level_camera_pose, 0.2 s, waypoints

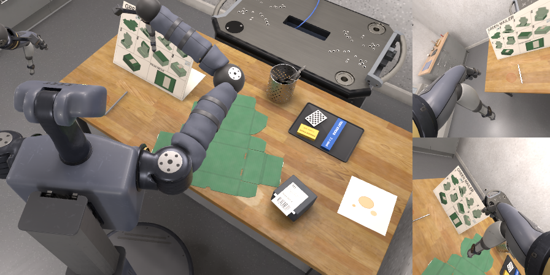R -170 886 1009, 0 100 0, 11 0 99, 96, tips 15 -12 123, 21 106 124, 4 106 125, -13 107 122, -28 104 102. L -570 903 918, 0 100 0, -11 0 -99, 96, tips 15 12 123, 21 -106 124, 4 -106 125, -12 -107 122, -28 -104 102. Base. Camera 2063, 0 83 55, 100 0 0
R457721502500600500511500599096t500500500i500500500m500500500r500500500l500500500 L357726479500600500489500401096t500500500i500500500m500500500r500500500l500500500 B500500500

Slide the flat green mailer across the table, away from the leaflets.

B489501431
